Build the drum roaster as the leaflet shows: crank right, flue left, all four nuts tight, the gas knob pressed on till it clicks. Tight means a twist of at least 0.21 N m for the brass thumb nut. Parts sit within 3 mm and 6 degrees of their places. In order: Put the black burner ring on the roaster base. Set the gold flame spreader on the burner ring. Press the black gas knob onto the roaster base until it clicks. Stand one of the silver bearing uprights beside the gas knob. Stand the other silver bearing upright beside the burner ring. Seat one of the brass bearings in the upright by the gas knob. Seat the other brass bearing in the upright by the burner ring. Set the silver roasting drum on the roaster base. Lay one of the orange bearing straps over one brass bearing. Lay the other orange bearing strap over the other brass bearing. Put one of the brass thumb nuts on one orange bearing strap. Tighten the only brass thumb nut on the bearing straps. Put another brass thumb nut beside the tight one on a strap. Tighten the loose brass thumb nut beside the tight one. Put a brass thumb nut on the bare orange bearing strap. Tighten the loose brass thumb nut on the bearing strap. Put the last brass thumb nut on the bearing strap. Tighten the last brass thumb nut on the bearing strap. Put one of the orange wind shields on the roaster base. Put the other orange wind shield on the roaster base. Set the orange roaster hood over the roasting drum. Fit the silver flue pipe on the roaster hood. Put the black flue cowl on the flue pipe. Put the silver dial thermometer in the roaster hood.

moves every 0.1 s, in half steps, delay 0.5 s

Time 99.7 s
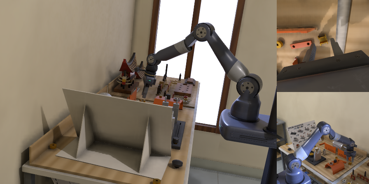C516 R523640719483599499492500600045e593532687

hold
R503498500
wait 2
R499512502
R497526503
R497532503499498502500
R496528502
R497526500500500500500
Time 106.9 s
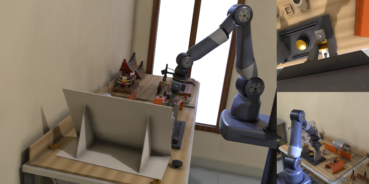C516 R556624641483599503518500598027e624506649

hold
hold
hold
R500500500500500500515
R500500500500500500508
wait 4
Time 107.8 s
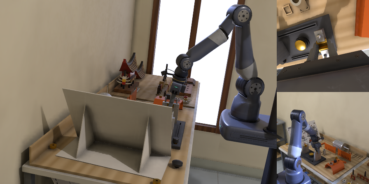C516 R556625641483599503518500598030e624506649

R506476502
R510450500
R507430501500498500500
R495422503502490501540
R468438507508470506540
R441462511512450510540
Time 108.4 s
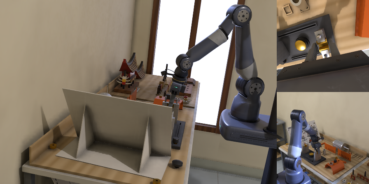C516 R556623641483599503518500598035e625505650

R419490513515444510540
R405508514518446510540
R399514515518448510540
R399512518518448510536
R401512519519448511500
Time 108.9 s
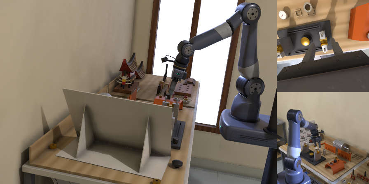C516 R550607642478597504497495600056e633503651

R401514516519450511500
R398516519522450511500
R400516521522450511500
R398514519524450509500
R398512519525452510500
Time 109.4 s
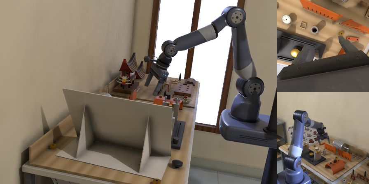C516 R523610646468594506450477584101e614510650

R398514519525454510500
R404518519526456509500
R426524514520466507500
R451526509512480505500
R476516506505490504500
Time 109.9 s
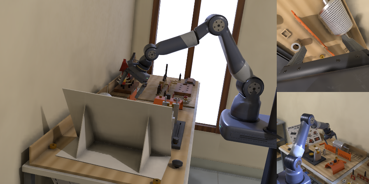C516 R494614651457590508421458545110e596522651

hold
hold
hold
hold
hold
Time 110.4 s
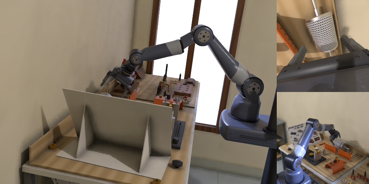C516 R477620655450586509415450516110e584534652

R503498500
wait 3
R490516502
R476534504
R472544505
R475542505
R478538505502498501500
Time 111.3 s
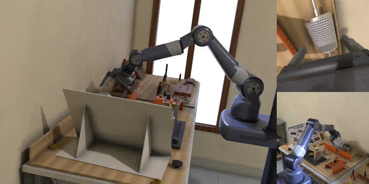C516 R477620654450586509415449516110e584534652

R481534505
R482534503
R482534503
R482532503
R483528504
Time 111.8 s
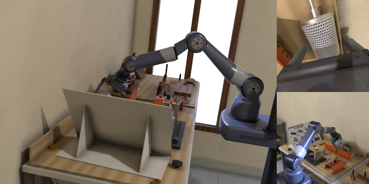C516 R470631655450586509415449515110e577544652

R492516504
R499504502
hold
R503498500500500500479
hold
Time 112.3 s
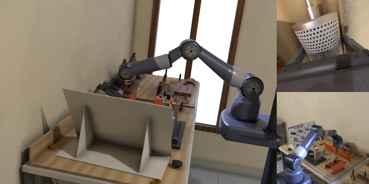C516 R464640656450586509415449515110e571554653

hold
hold
hold
hold
R502474501
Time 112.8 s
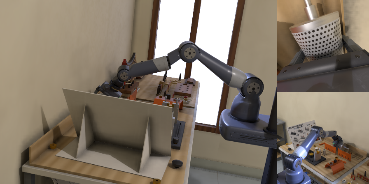C516 R464641656450586510415449515099e571555653

R502446501
R500412500
R504396498
R516388493499500502500
R534392487500500503500
R559414473502502504500
R580438460
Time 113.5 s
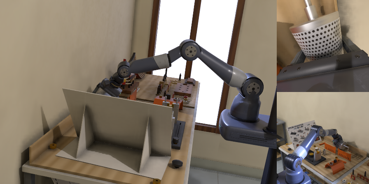C516 R464631656450586510415449515098e573551653

R595462457500500503500
R603478458500500503500
R604488456500500503500
R602488452500500503500
R601488451500500503500
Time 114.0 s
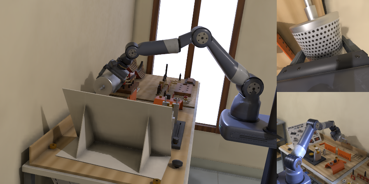C516 R475607650448585510417447515098e587531650

R599486452500500503500
R598486454
R601488451500500503500
R601490451
R601492454500502503500
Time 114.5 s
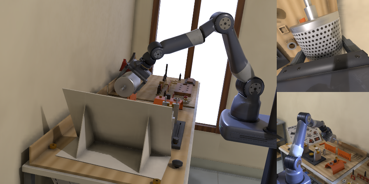C516 R503604637445583511419444515098e608513645

R601498457500502503500
R600512458500500503500
R581542466500500503500
R559570473500500503500
R531578484
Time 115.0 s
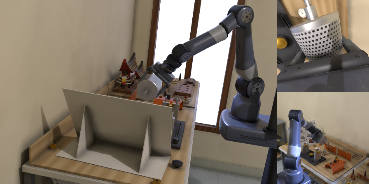C516 R530601624443581511420442515098e628505644

R511564493
R501536498
hold
hold
hold
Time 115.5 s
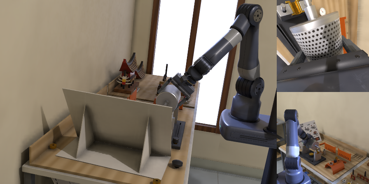C516 R548614615440579512422439515098e631505639

hold
hold
R500496503
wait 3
R505496504
R506498505
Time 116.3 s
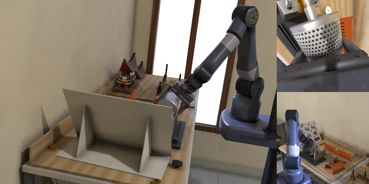C516 R548619615441580512422440515098e628506637

R506498505500500503500
hold
R503498503
R503502503
R503506503
R502508501
R502508501
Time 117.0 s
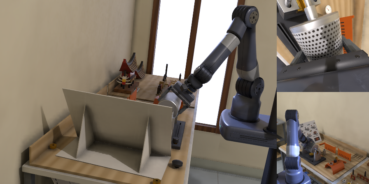C516 R549620616440579512422439515098e628506637

R503508503
R503508503
R502508501
R502510501
R504510501
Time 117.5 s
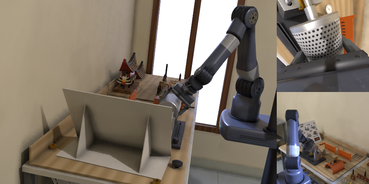C516 R549622616440579512422439515098e626507636

hold
hold
R503500503498502499514
R503500503498502499510
hold
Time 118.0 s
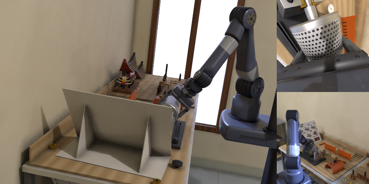C516 R549625616440579512422439514098e624508634

hold
hold
hold
R517476498
R535452495
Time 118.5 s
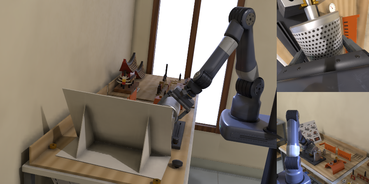C516 R549626616440579512422439515108e624508634

R550434493
R556426492500500500494
R558420499497504500500
R551422511493508496500
R534440528487516494500
R510460545480526493500
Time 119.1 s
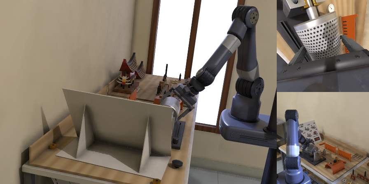C516 R554619615440579512422439515108e634504639

R487482562476530491500
R473496576476530491500
R464504587479530491500
R458510595481532492500
R455510595481532492500
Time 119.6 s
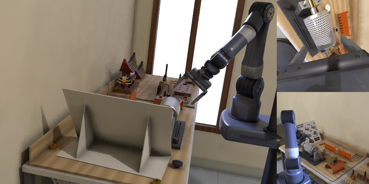C516 R566600618443582511423443527102e653500654

R455508595482532490500
R454508597482532490500
R452510595484532492500
R452512595485534490500
R454514597485534490500
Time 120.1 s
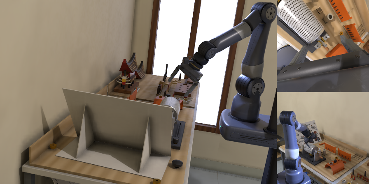C516 R557600640453588508431458559102e651500654

R454512597485534490500
R454512597486534488500
R456516591488534490500
R457522584488534490500
R461534572489534488500
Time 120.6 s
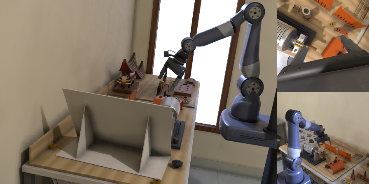C516 R545603666464593505450477584102e635502657

R467550558491534490500
R474568541492532491500
R480582525494528492500
R482594509497518495500
R483600502
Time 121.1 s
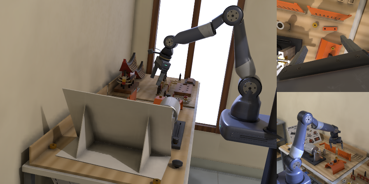C516 R532608690475597501479493597102e615510668

R486584498
R491564498
R498534499
hold
hold
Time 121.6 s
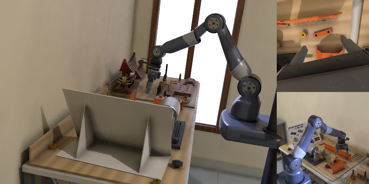C516 R526630698483599500502500600102e598523675

hold
hold
hold
hold
hold
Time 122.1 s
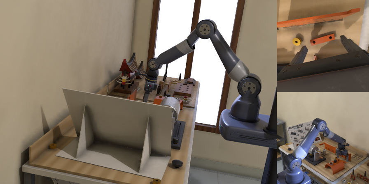C516 R524642698483599500502500600102e594527676

hold
R498514496
R494528495
R493534496
R496530499
R497516500
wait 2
R503498500499500502471
